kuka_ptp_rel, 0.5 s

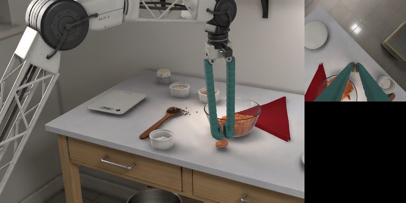R joints 25 30 71 -1 77 -64, 891 -398 78, 3 -4 -100, -63 78 -4, 8. Torso joints 180. Camera -502 -1046 830, 77 51 -38, 53 -84 -5

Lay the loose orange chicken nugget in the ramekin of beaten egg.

PTP_REL {A1 -4.45, A2 -0.96, A3 -4.83, A4 -7.71, A5 4.54, A6 -2.36}
GRIP(8.8)
